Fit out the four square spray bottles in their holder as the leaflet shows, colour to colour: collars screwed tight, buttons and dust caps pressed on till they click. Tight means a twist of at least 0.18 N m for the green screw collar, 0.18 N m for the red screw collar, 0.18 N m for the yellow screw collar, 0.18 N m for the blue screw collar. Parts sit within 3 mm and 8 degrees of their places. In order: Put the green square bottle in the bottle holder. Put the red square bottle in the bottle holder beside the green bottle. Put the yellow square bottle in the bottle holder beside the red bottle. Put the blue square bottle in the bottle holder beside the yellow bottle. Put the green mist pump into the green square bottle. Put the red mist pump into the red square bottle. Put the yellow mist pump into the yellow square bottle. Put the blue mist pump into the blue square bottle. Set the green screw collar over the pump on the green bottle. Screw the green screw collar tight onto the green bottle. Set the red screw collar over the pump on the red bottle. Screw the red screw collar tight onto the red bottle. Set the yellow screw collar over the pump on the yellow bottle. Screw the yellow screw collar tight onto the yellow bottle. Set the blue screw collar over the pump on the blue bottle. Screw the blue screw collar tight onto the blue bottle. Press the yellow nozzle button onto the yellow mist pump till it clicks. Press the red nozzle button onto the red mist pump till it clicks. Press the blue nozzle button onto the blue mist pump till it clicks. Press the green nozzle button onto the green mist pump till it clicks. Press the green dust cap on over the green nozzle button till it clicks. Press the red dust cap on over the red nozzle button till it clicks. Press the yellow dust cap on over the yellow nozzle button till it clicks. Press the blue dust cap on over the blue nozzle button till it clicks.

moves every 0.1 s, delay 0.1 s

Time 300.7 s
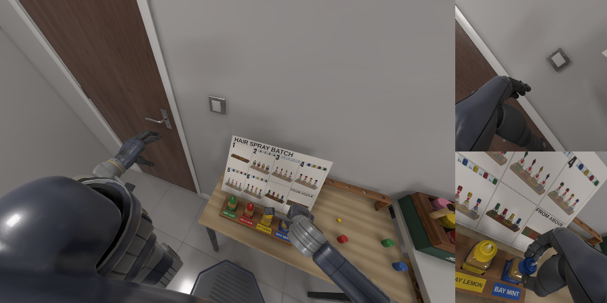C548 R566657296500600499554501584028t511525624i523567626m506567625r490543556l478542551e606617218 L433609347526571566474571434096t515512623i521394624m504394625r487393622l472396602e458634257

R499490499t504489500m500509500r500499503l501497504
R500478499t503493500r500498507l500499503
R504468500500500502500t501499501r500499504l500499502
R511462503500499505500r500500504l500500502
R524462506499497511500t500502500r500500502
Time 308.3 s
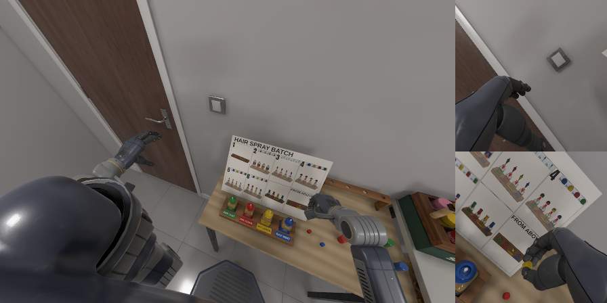C548 R586649304501600503521497598007t516536624i523557625m506558625r490542557l478542551e588627204 L433609347526571566474571434096t515512623i521394624m504394625r487393622l472396602e457634257

R448484500501495500500
R449485499501495500500
R450487498501496500500
R456491498501497500500
R464495499500498500500
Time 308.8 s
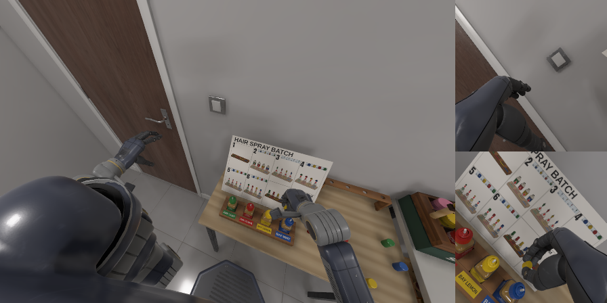C548 R558641304502600505512495599006t516536624i524557625m506558625r490542556l478542551e579631213 L433609347526571566474571434096t515512623i521394624m504394625r487393622l472396602e458634257

R477503499
R489509499500499501500
R497506499
R500502499
hold
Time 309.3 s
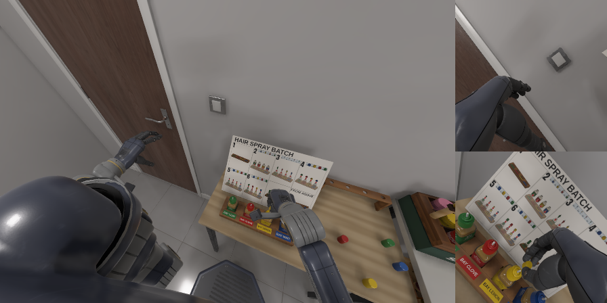C548 R546642304501600505510495599006t516536624i524557625m506558625r490542556l478542551e574633215 L433609347526571566474571434096t515512623i521394624m504394625r487393622l472396602e458634257

hold
hold
hold
R501499498
hold
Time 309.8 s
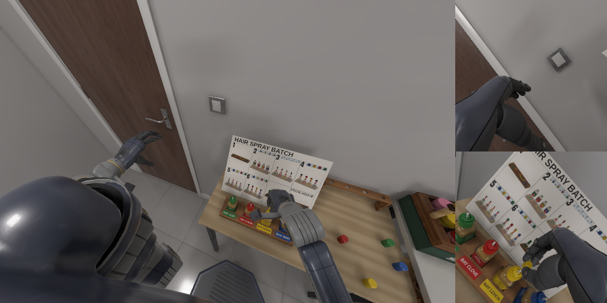C548 R546642304501600505510495599006t516536624i524557625m506558625r490542556l478542551e574633215 L433609347526571566474571434096t515512623i521394624m504394625r487393622l472396602e458634257

hold
hold
R501506498
R502513497
R502513497
